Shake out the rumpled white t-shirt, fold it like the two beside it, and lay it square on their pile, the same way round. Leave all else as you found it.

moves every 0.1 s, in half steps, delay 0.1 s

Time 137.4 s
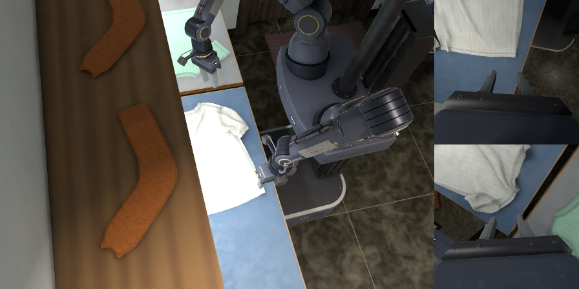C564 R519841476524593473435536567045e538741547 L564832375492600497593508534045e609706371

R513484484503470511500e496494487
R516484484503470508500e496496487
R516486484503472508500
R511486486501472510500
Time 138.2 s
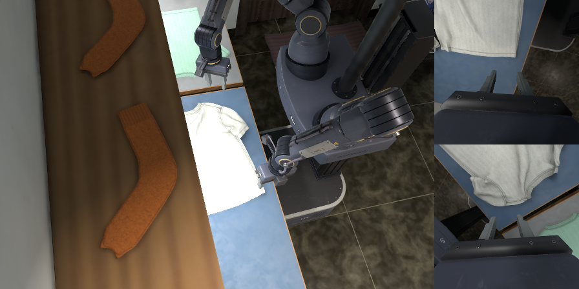C564 R524834470518597487408521532045e537736540 L564832375492600497593509535045e609706371

R513484487501470510500
R513486487503470508500
R513486487503472508500
R513486487503470511500e497494486
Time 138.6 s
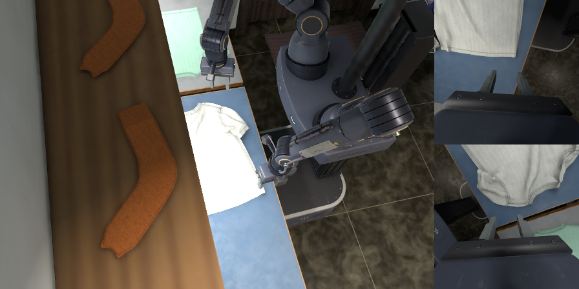C564 R526831467514599492402515511045e537733536 L564832375492600497593508535045e609706371

R513484487503470511500e497496486
R511484486503470508500
R511484486503470508500
R511484486503472511500
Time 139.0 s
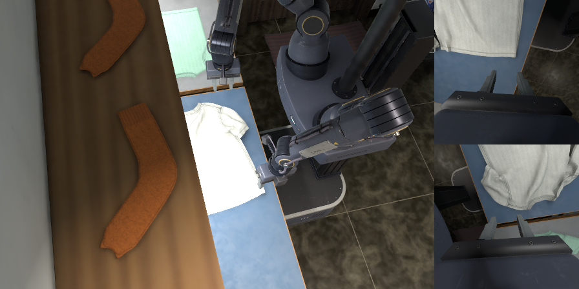C564 R528828464508600497401507488045e537731533 L564832375492600497593508534045e609706371

R510484484501472510500
R510486487501476507500
R507490493503484506500
hold
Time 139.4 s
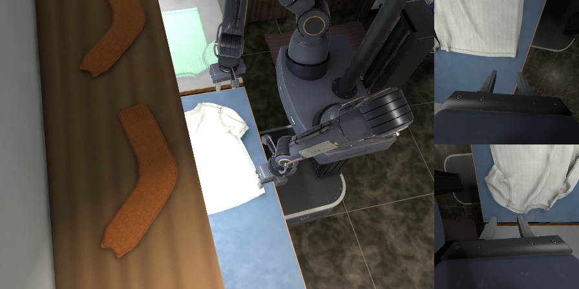C564 R530825461501600499405501469045e537729530 L564832375492600497593508534045e609706371

hold
hold
hold
R511510494499498501500 L504508504
R520520489497498503500 L504516507
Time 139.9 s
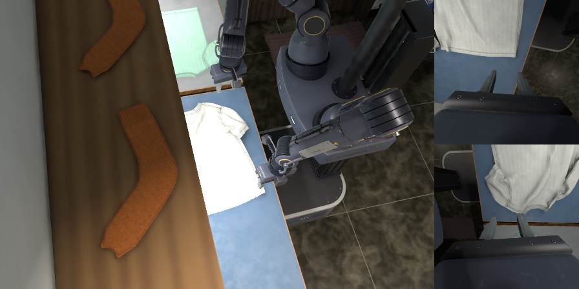C564 R530825460500600500405500467045e537729529 L564832375492600497593509535045e609706371

R530532482499498504500 L504528510499500501500
R538542476499498507500 L507536513499500504500
R544546473497498508500e475520455 L507538513499500504500
R545544475496496507500 L508538514
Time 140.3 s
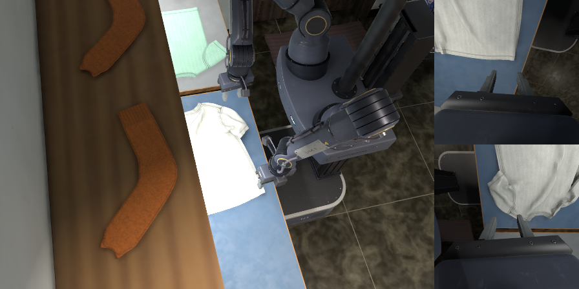C564 R537833456496600498406496466045e534730523 L565839377490599497593510534045e602708371

R542542478497496506500 L507536513500500503500
R541542476497498506500 L508536514
R540538477497498506500 L511536517e394518623
R533530482497498506500 L510526513499500501500e396528645
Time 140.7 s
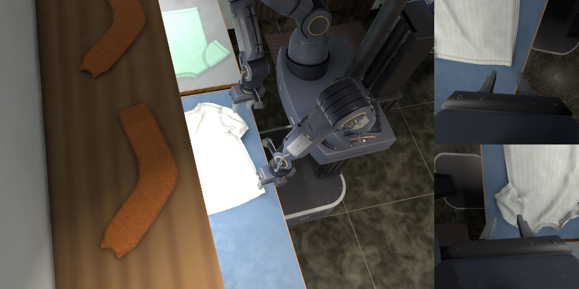C564 R546843450492600496407491464045e529735511 L566848380489599497593512535045e587711380

R530528487499498504500 L506520509497500503500
R528524486499498504500 L504520504
R523520486 L504518504499500501500
R514512492
